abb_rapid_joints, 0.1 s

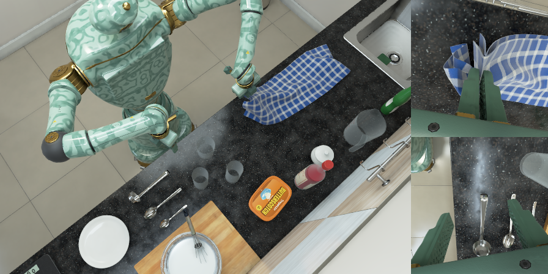R joints 122 30 -101 107 -105 102 -62, 448 -103 220, 10 1 -100, 96 25 10, 66. L joints -40 138 37 112 124 -81 76, 464 305 139, 9 21 -97, 1 98 21, 4. Torso joints 339. Camera 807 -209 1280, -26 21 -94, 64 77 -1
T_ROB_R: MoveAbsJ [122.1,30.3,-100.6,107.0,-105.4,101.7,-61.7], vmax, fine, tool0;
T_ROB_R: g_MoveTo 66.2;
T_ROB_L: MoveAbsJ [-39.8,137.6,37.0,112.3,123.7,-80.7,76.3], vmax, fine, tool0;
T_ROB_L: g_MoveTo 3.6;
Set_torso [338.9];

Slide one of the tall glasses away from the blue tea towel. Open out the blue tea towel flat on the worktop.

T_ROB_R: MoveAbsJ [122.0,30.4,-99.9,106.6,-103.6,103.9,-56.3], vmax, fine, tool0;
T_ROB_R: g_MoveTo 62.2;
T_ROB_L: MoveAbsJ [-48.1,137.7,40.6,112.3,121.9,-72.3,76.1], vmax, fine, tool0;
T_ROB_L: g_MoveTo 2.7;
Set_torso [339.7];
